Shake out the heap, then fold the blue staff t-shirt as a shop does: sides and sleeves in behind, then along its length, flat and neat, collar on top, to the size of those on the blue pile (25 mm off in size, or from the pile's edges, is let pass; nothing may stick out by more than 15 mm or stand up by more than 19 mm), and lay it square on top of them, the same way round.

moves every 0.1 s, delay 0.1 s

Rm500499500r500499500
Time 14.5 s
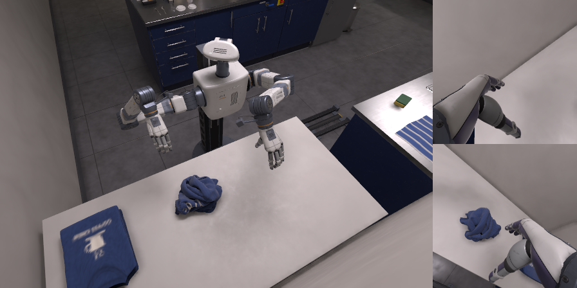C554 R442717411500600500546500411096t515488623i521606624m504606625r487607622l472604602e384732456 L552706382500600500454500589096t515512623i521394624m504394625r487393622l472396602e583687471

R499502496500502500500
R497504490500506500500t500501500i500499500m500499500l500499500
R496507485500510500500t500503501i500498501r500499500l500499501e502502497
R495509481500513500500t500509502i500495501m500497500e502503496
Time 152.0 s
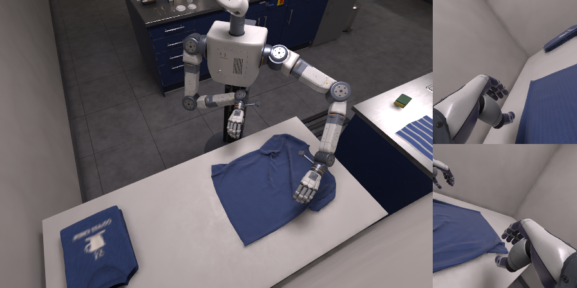C554 R529762453497583444470446421042t514519625i521575625m504575625r488576622l473578609e459758517 L594762360464581453549559564041t515481624i521425625m504425625r487424622l472422609e645693462

B536461500
B532466500
B527471500
B522475500
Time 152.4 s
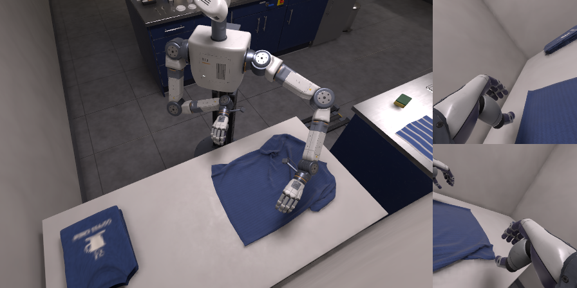C554 R508762442497583444471446421042t514519625i521575625m504575625r488576622l473578609e438758506 L574762350464581453549559564041t515481624i521425625m504425625r487424622l472422609e624693451

B517482500
B511489500
B505494500
B501498504
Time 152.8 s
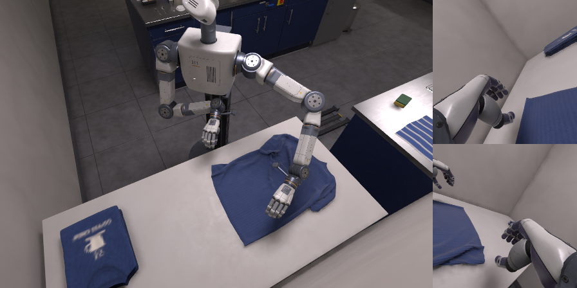C554 R497762437497583444470446421042t514519625i521575625m504575625r488576622l473578609e428758501 L563762345464581453549559564041t515481624i521425625m504425625r487424622l472422609e613693446

B500500513
B500501524
B500500536
B500500547
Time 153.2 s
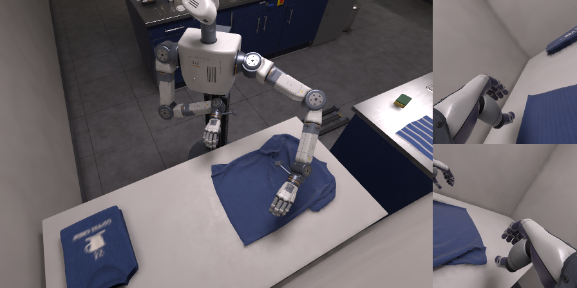C554 R501762437499583444474446420042t514519625i521575625m504575625r488576622l473578609e428758498 L570762347466580451546560566041t515481624i521425625m504425625r487424622l472422609e616693450

B500500556
B500499563
B500499569
B500500574
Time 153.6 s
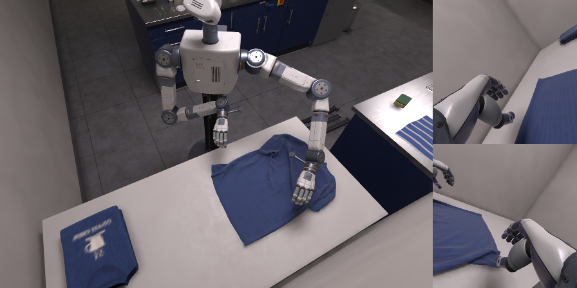C554 R515762439508583445487446417042t514519625i521575625m504575625r488576622l473578609e434758488 L598762362474580446535559572041t515481624i521425625m504425625r487424622l472422609e627693471

B500500577
B500500577
B501500577
B500500572
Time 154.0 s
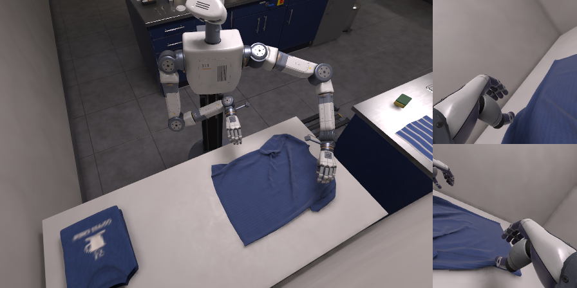C554 R535762446520583448506446416042t514519625i521575625m504575625r488576622l473578609e445758475 L634762390487580442517559579041t515481624i521425625m504425625r487424622l472422609e636693503

B499500568
B500500562
B501500554
B500500545
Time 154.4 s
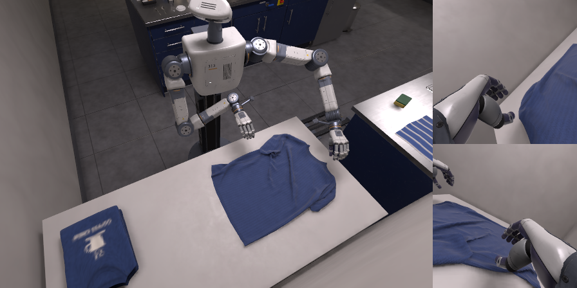C554 R551762456531583453524446420042t514519625i521575625m504575625r488576622l473578609e457758465 L659762422499580440500560580041t515481624i521425625m504425625r487424622l472422609e638693533

B499500534
B500500524
B501500512
hold
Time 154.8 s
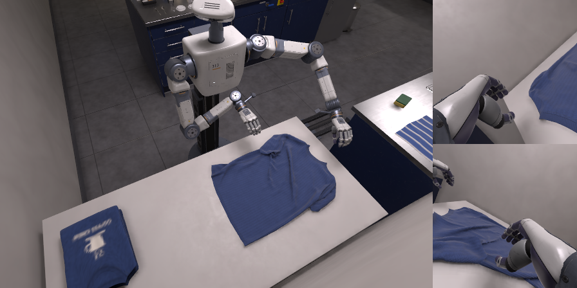C554 R559762463536583457533446423042t514519625i521575625m504575625r488576622l473578609e464758461 L670762441506580441491560580041t515481624i521425625m504425625r487424622l472422609e636693549

hold
hold
hold
hold
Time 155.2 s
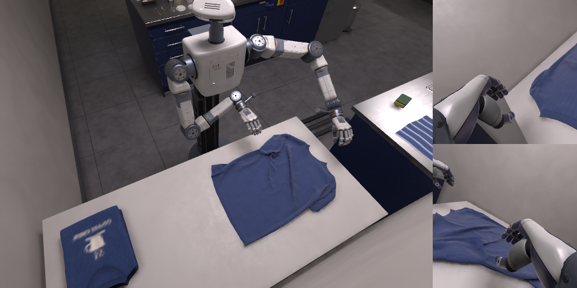C554 R559762463536583457533446423042t514519625i521575625m504575625r488576622l473578609e464758461 L670762442506580441491559580041t515481624i521425625m504425625r487424622l472422609e636693549

hold
hold
hold
hold
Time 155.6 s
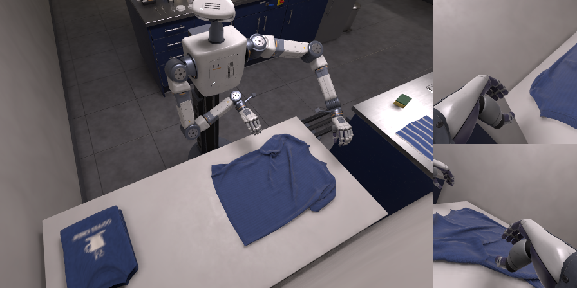C554 R559762463536583457533446423042t514519625i521575625m504575625r488576622l473578609e464758461 L670762442506580441491559580041t515481624i521425625m504425625r487424622l472422609e636693549

R500499500 L500499500
R500495500e500495500 L500496500e500495500
R500488500e500488500 L500489500e500488500
R500481500e500481500 L500480500e500481500
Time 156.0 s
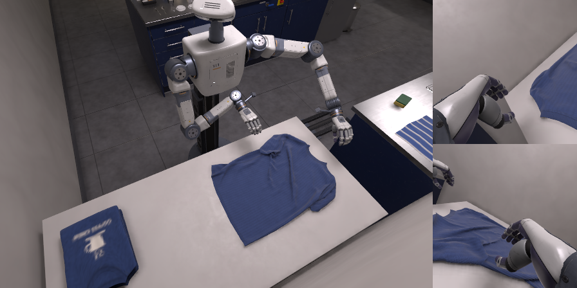C554 R559761463536583457533446423042t514519625i521575625m504575625r488576622l473578609e464758461 L670761442506580441491559580041t515481624i521425625m504425625r487424622l472422609e636693549

R500475500e501478500 L500474500e500476502
R500472500e502477500 L500472500e500475502
R500474500e501478500 L500474500e500476501
R500477500e500478500 L500477500e500477500
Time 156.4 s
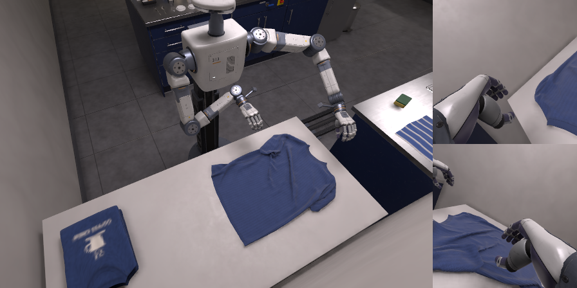C554 R559750463536583457533446423042t514519625i521575625m504575625r488576622l473578609e465750461 L670751442507580441491560580041t515481624i521425625m504425625r487424622l472422609e636684550

R500480500e499478500 L500480500e500479500
R500479500e499478500 L499480500e500479499
R500478500e500478500 L499478500e500478500
R500478500e500478500 L500477500e500478500
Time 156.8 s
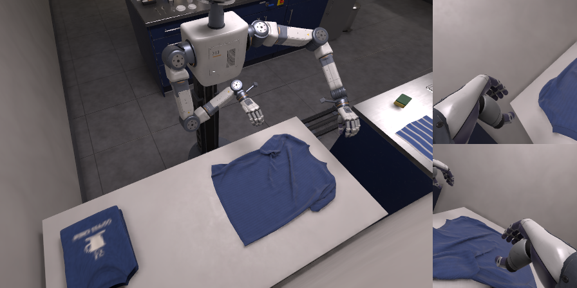C554 R559742463536583457533446423042t514519625i521575625m504575625r488576622l473578609e465741461 L670742442506580441491559580041t515481624i521425625m504425625r487424622l472422609e636675550

R500480500e499478500 L500480500e500479499
R500486500e498479500 L500486500e500482497
R500493500
hold
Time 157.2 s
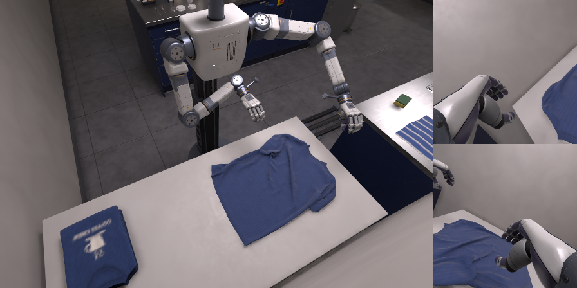C554 R559734463536583457533446423042t514519625i521575625m504575625r488576622l473578609e464732461 L670734442506580441491560580041t515481624i521425625m504425625r487424622l472422609e636666550

hold
hold
hold
hold
R493500493501500501500 L487499501502500500500
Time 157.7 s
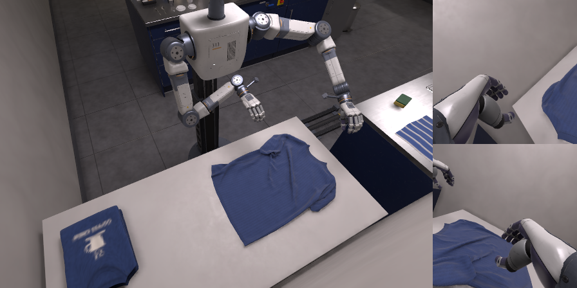C554 R559734463536583457533446423042t514519625i521575625m504575625r488576622l473578609e464731461 L670735442506580441491559580041t515481624i521425625m504425625r487424622l472422609e636666549

R486501485502501502500 L474500502503500500500
R480502479503501503500 L464501502505501500500
R478503478504502503500e478496486 L461501503505501500500
R478503478504502503500 L461502503505501501500
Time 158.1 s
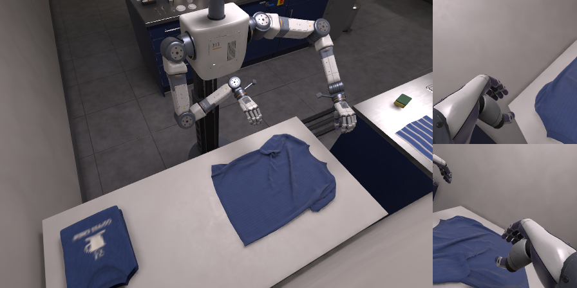C554 R553735457533585460534449421042t515519625i521575625m504575625r488576622l473578609e459731458 L660735442506583445491555583041t515481624i521425625m504425625r487424622l472422609e636665553

R480504479504502503500 L464503503505501501500
R483504482503501503500 L469504501505501500500
R487504486502501502500 L476504501504500500500
R491503490 L479503500502502501500e490523511
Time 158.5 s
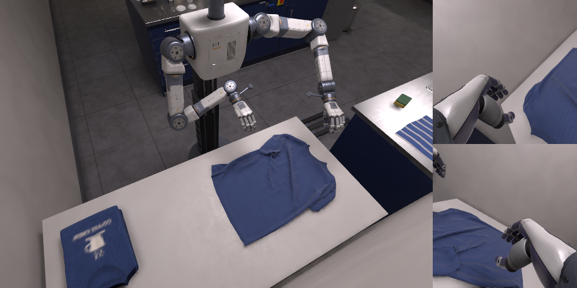C554 R546737449529588463534455418042t515519625i521575625m504575625r488576622l473578609e451729453 L646736443505587451492550586041t515481624i521425625m504425625r487424622l472422609e634668559

R493503492501501501500 L481501499501502501500e488529512
R493503492502500502500 L487501501502501500500e485532513
R493502492 L491502503502499499500e486526511
R493502493501501501500 L491501502502499499500e489519507
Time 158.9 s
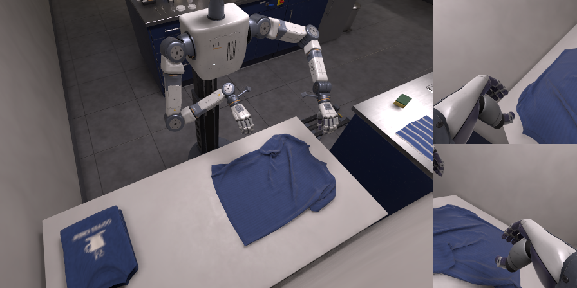C554 R542738445527590465535457417042t515519625i521575625m504575625r488576622l473578609e447728451 L640738444503588453493547588041t515481624i521425625m504425625r487424622l472422609e629679564

R492503493501501501500 L489501500e492515504
R488506488503501502500e487495492 L479504500503500501500
R480510479504501503500e478490487 L465508501506501501500
R473514472505502504500e470487486 L454512502508501500500
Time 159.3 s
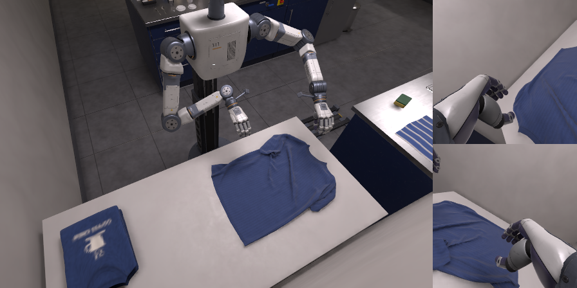C554 R538740441525591467535460415042t515519625i521575625m504575625r488576622l473578609e443726449 L633739444503590457492544590041t515481624i521425625m504425625r487424622l472422609e625686566

R469517470506503505500e468485488 L451513502508501500500
R470518472506503505500e470485490 L452515502508501500500
R472519473506502505500e471484490 L453517501509501500500
R473520474506502506500e473484491 L456519501509501501500
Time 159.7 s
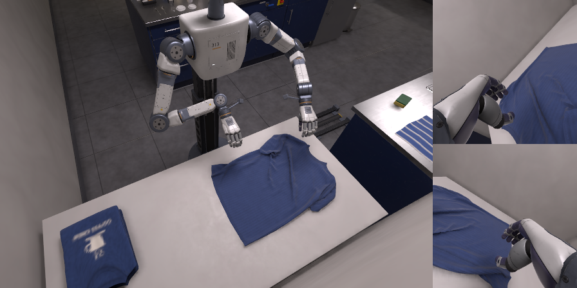C554 R526747430517595474534469411042t515519625i521575625m504575625r488576622l473578609e431721444 L613745445503594467494533594041t515481624i521425625m504425625r487424622l472422609e616700566

R473521475506502506500e476484493 L458520500509501501500
R473522476506503505500e478485494 L460521500509502501500
R474522478506502505500 L461522500509502500500
R476523480506502504500m500499500 L465521500508501500500
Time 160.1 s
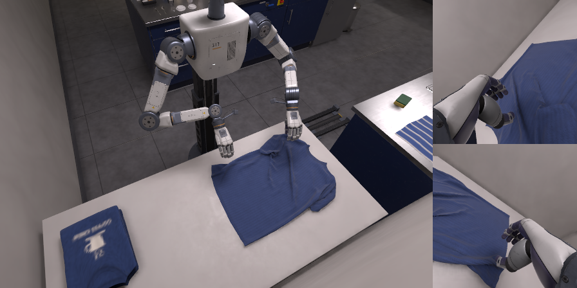C554 R516756420509598482533480408042t515519625i521575625m504575625r488576622l473578609e420714441 L597753445501598479495521598041t515481624i521425625m504425625r487424622l472422609e608711562

R478524482506501503500 L468522499508501500500
R480526484507500503500i500499500r500499500l500499500 L472525499507501500500i500501500l500501500
R481527485507500503500 L475529499507500501500
R483528487506500502500t500501500 L478532499506500501500t500499500r500501500
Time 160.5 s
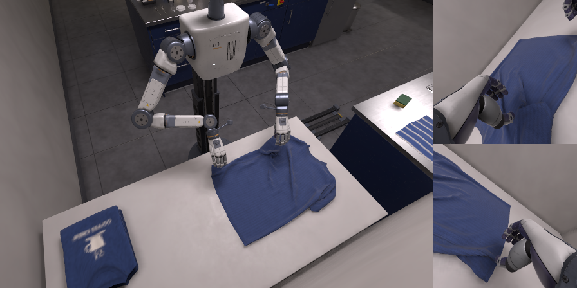C554 R507766413504599491533490406041t515519625i521575625m504574625r488575622l473577609e414710439 L584763445501599490496510599041t515481624i521425625m504425625r487424622l472423609e600718556

R485527489505500502500e494493497 L481533499506500500500
R487524491505500502500 L484531499505500500500
R489522491504500502500 L486529499505500500500
R492516494503500501500 L490520499
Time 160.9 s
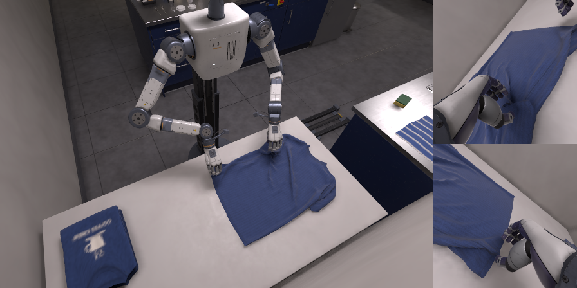C554 R501776409501600497533497406040t515519625i521574625m504574625r488575622l473577609e411707438 L577775445500600497496503600040t515481624i521426625m504425625r487425622l472423609e593724552

R495508497 L495510499502500500500
hold
L500500500500500500500
L500500501
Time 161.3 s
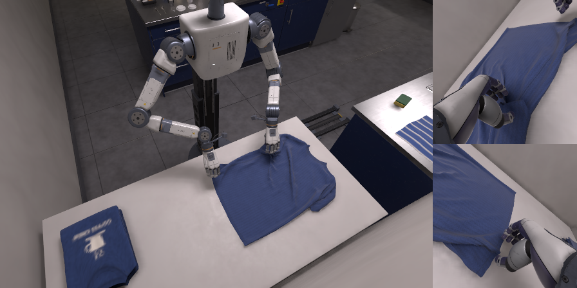C554 R499780408501600500533500406040t515519625i521574625m504574625r488575622l473577609e411707438 L575780445500600500496500600040t515481624i521426625m504425625r488425622l472423609e591725550

hold
R500501500m500499500
R501504500 L500503500
R501508501t500502500r500499500l500499500 L500507500
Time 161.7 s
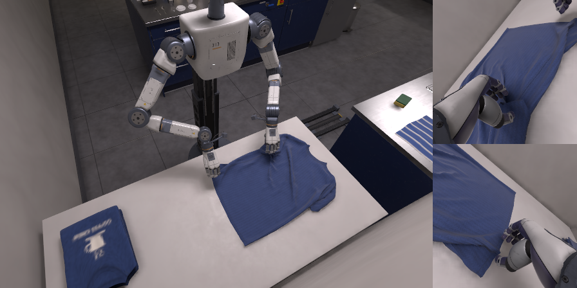C554 R499780407500600500533500406040t515519625i521574625m504574625r488575622l473577609e411707438 L575780445500600500496500600040t515481624i521426625m504425625r488425622l472423609e591725550

R501511502t500501500i500499500 L500510500
R500513502500500501500t500501500r500498500l500499500 L499511499
R501514501i500498500m500499500r500499500l500499500 L499513499
R500514501t500501500i500499500r500499500l500499500 L499513500
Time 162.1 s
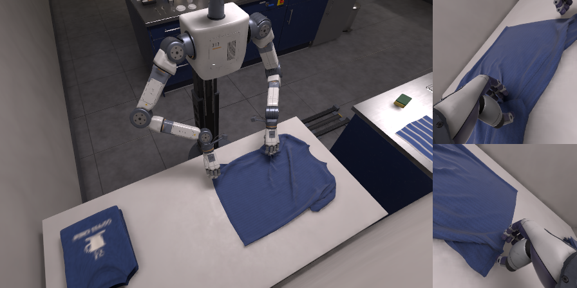C554 R499785408500600500533500406038t515520625i521573625m504573625r488573622l473576609e412708440 L575784445500600500496500600040t515481624i521426625m504425625r488425622l472423609e590726550

R500514501t501506499i500498500m500498500l500499500 L499513500
R501514501t500502500i500499500m500499500r500499500l500499500 L499512500
R501512501 L499511500
R500509501t500498500 L500508500
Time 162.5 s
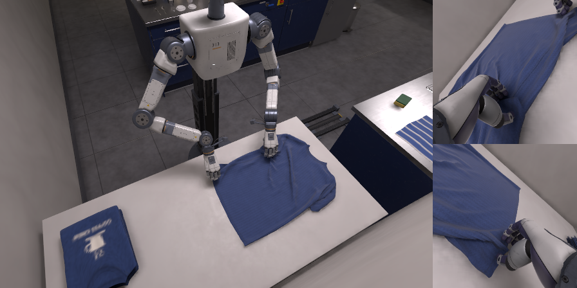C554 R500790408499600500533500406033t515524624i521572625m504572625r488572622l473575609e414711441 L574789445500600500496500600040t515481624i521426625m504425625r488425622l472423609e588727549

R500506501 L500505500
hold
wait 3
Rt500504500i500498500m500499500r500494500l500494500 Lt501496500i500502500m500501500r500505500l500506500
R500501499t501512498i500494499m500496499 L500501500t501486498i500507499m501503500
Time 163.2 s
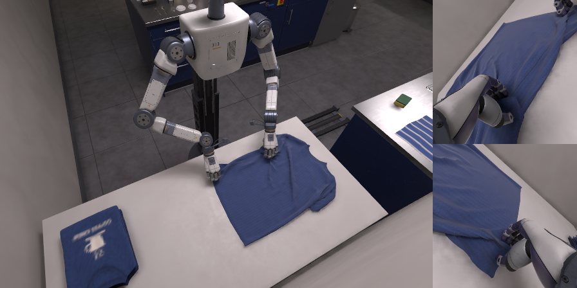C554 R500792409500600500533500406035t515522624i521572625m504572625r488572622l473574609e415712442 L574791445500600500496500600040t515481624i521426625m504425625r488425622l472423609e587727549

Rt502522494i500488497m500493498l500495500 Lt502474493i500514497m501507498r500505500
Rt502526491i499485496m500491498r500497500l500497500 Lt503468488i499518495m500510497r500504500l501503500
Rt501515495i500491498r500497500l500496500 Lt502482493i499511497m500508498r500505500l501504500
Rt500505499r500496500l500496500 Lt500496500i500505500m500505500r500505500l500506500
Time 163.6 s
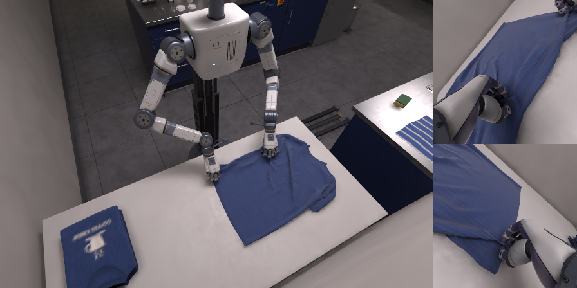C554 R500793408500600500533500406004t517543619i521560623m504565624r488566622l473568609e415712442 L574791445500600500496500600004t517455618i521440622m504432623r488431622l472429609e587727549

R499500500500499499500t500499501i500497500r500496500l500496500 Lt500503502i500502500m500501501r500505500l500505500
Rm500499501r500496500l500496500 Lt500502502i500503500m500501501r500505500l500505500
R499501500500500500500t499497502i500498500r500497500 Lt499504502i500502500m500501501r500504500l500504500
Rt499495503i500499501r500497500l500497500 Lt499506503i500500501
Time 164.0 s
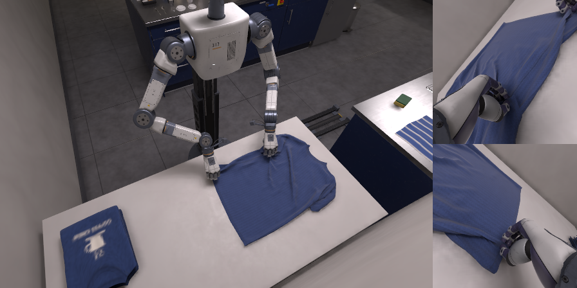C554 R499793408500600500534500406001t517544619i521559624m504561624r488561622l473563609e414712442 L574791445500600500496500600002t516456619i520441623m504437623r488438622l472436609e587727549

R501500500t499494503i500500501 Lt499506503i500499501r500502500l500502500
Rr500498500l500498500 Lt500506502m500500501r500502500l500502500
Rt500497501i500501500m500500501 Li500499501l500501500
Rt500496501i500502500r500502500l500502500 Lt500504501i500498500r500498500l500498500
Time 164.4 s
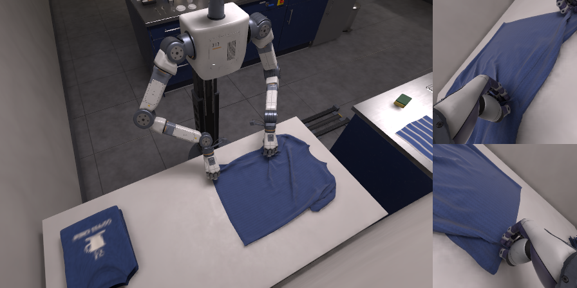C554 R500793408500600500534500406006t515538623i521559625m504561624r488558622l472560609e415712442 L574791445500600500496500600009t515462623i520440624m504438624r488441622l472439609e587727549

Rt500498501i500501501m500501501r500499500l500499500 Lt500502501r500501500l500501500
Rt500503500i500498500 Lt500496500i500502500m500501500
Rt501508498i500495499m500499499 Lt501490497i500505499m500502499
Rm500498499r500499500l500499500 Lt501488497i500506499m500503499
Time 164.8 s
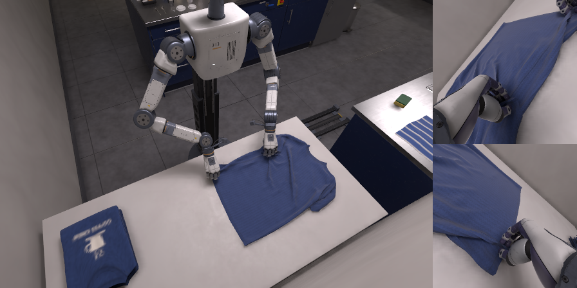C554 R500793408500600500534500406007t515538623i521559625m504562625r488557622l472559609e415712442 L574791445500600500496500600009t516463623i520440625m504438625r487442622l472440609e587727549

Rt501509497i500495499m500497499r500499500l500499500 Lt501486494i500508497m500505498r500502500l500501500
Rt500508497i500495498m500497499 Lt501489496
Rt501516493i499491496m500495498r500499500l500499500 Lt502481491i500512495m500505498l500501500
Rt502519491i499489495m500495498r500499500 Lt503479490i499514495m500505499l500501500
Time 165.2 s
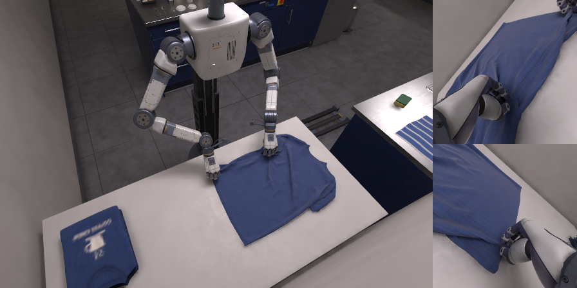C554 R500793408500600500534500406000t516543622i521557624m504558624r488556622l472558609e415712442 L574791445500600500496500600000t516456621i521442624m504443623r487444622l472441609e587727549

Rt503525487i499484494m501494498 Lt503476486i499517493m500505498r500501500l500501500
Rt504526486i499483493m501494498 Lt503475486i499518493m500505498r500502500l500502500
Rt504526485i499482492m501494497r500499500l500499500 Lt504474485i499519492m500505498
Rt504526485i499481492m500493497r500498500l500498500 Li498520492m501505498r500502500l500502500
Lm501505498
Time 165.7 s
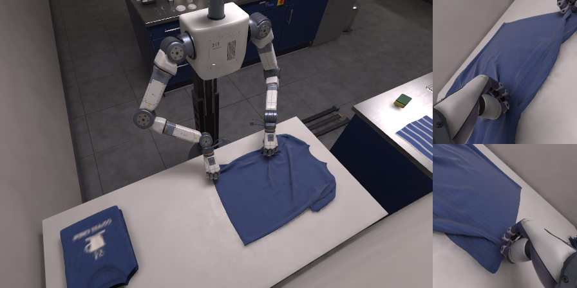C554 R500793408500600500534500406000t516546621i521558625m505557624r488554622l472556609e415712442 L574791445500600500496500600000t516454621i522441625m504445623r487445622l472444609e587727549

Rt504526485
Ri499480492m500493497 Lt503474485m500506498r500501500
Li497520492l501501500
Rt504527485m501492497 Lt503473485
Rr500499500l500499500 Li498521491r500501499
Ri499480491 Ll500501500
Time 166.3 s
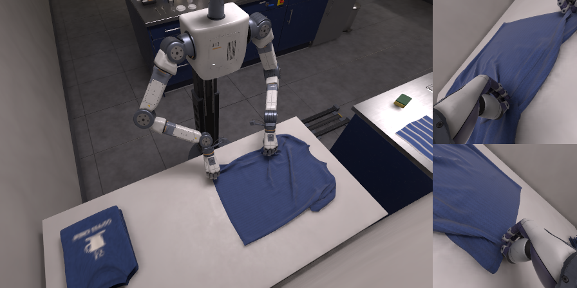C554 R500793408500600500534500406000t515546621i520557625m504556624r488553622l472555609e415712442 L574791445500600500496500600000t516454621i521442625m504446623r487447622l473445609e587727549

Rt504528484i499479491 Lt504472484i498522491m501507497r500501500
Lr500501500l500501500
hold
Rt503526485i492482492m500491496r500499500l500499500 Li503524490r500501500l500501500
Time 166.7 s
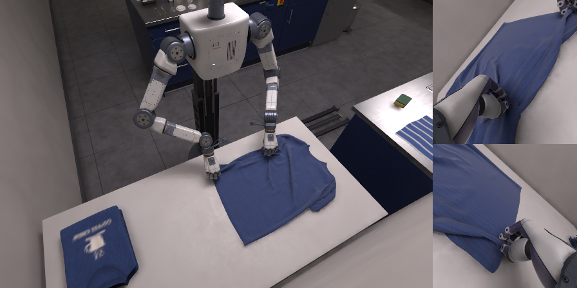C554 R500793408500600500534500406000t517548621i529555625m504556624r488552622l472554609e415712442 L574791445500600500496500600000t515453621i516441626m504446624r487448622l473446609e587727549

R500499501 L499498501500499500500
R499496502 L499493503499498500500
R499493503499500499500i498479490 L499487507498497500500r500501500
R499490504498500499500i499478490e495496499 L499483510498497500500m500507497
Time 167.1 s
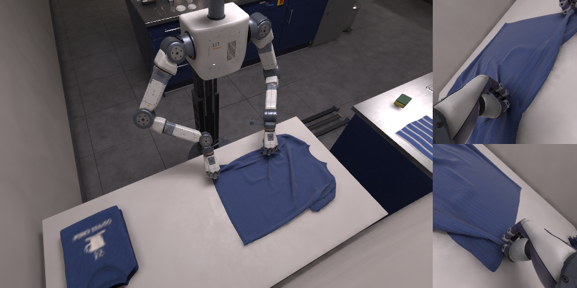C554 R499792409500600500534500406000t514549620i520557626m503556624r488551622l472553609e414712442 L574789445500600499494501600000t518452621i523441626m505447624r487449622l473447609e587727550

R499489505497500499500e495496499 L499480510498497500500
R499489505 L499480510498497499500
R500490505498500500500t505525485 L499482510498496500500t502473485l500501500
R500490504 L499484509499497500500
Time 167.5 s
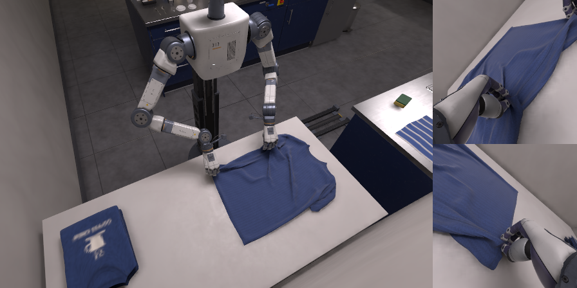C554 R499788411501600497534497406000t515549621i523557626m503556625r488551622l472553609e412710442 L573782449501600496490504599000t518452621i523441626m504447624r487450622l473447609e586726556

R500493503499500500500 L500488507499498500500
L500494503t502474484
Li496525489
hold
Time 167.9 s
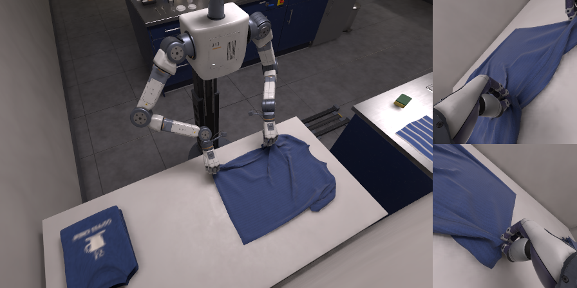C554 R499785412501600495534495406000t515549621i523557626m503556625r488551622l472553609e411710442 L573778452501600495487505599000t518451621i523440627m504447624r487450622l473448609e585725560

hold
hold
hold
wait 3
R498499504499500499500 L499498505499499500500
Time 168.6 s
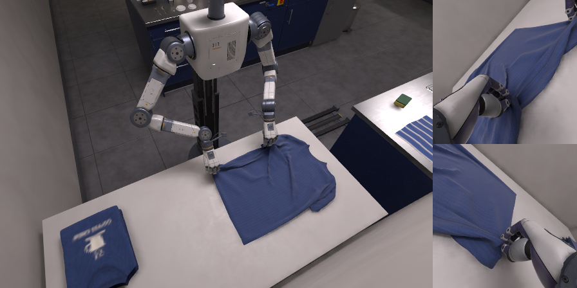C554 R499785412501600495534495406000t515549621i523557626m503556625r488551622l472553609e411710442 L573778451501600495487505599000t519451621i524440627m504447624r487450622l473448609e585726559

R497498508498500499500 L499497510498498499500
R495498512497500499500 L498496515497497499500
R495498514496500499500 L497496518496496499500
R494498515496500498500 L497495519496496499500
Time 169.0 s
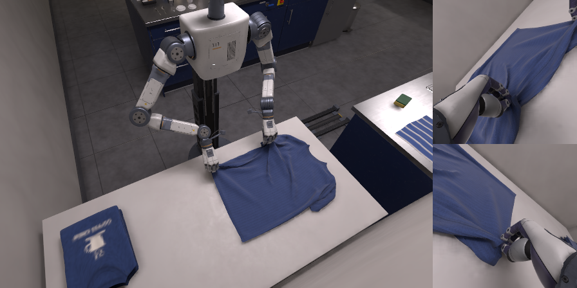C554 R498785415503600492534492406000t515549621i524557626m503556625r488551622l472553609e410710444 L573776456502600492484508598000t519451621i524440627m504447624r487450622l473448609e583725564

R494498515496500498500 L497495520496496499500
R493498515495501498500 L497495520496496499500
R494498516495500499500 L497496520495496499500
R494498516496500499500 L497496519495496499500
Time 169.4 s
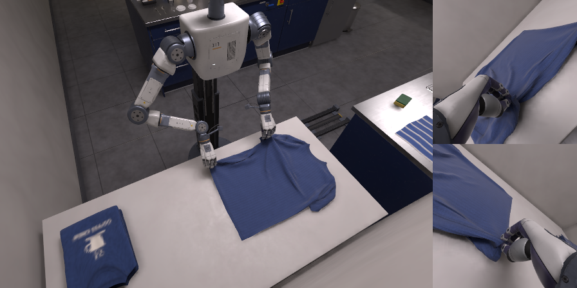C554 R495784420505599486533485407000t515549621i524557626m503556625r488551622l472553609e406710448 L571774463504599486479514597000t519451621i524440627m504447624r487450622l473448609e578722574

R495498514496500499500e495499506 L498496518496497499500
R495498512497500498500 L498496516497497500500
R497498510497500499500 L498497513498497500500
R498499506 L499498507r500501500
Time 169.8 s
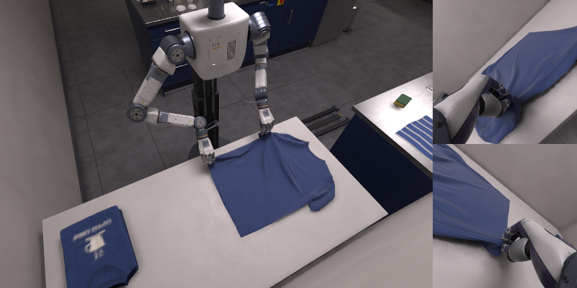C554 R493783426507598481533480408000t515549621i524557626m503556625r488551622l472553609e404710451 L571773470505598481474520595000t519451621i524440627m504447624r487449622l473448609e572719583

L500499503
L500500500500500499500
hold
hold
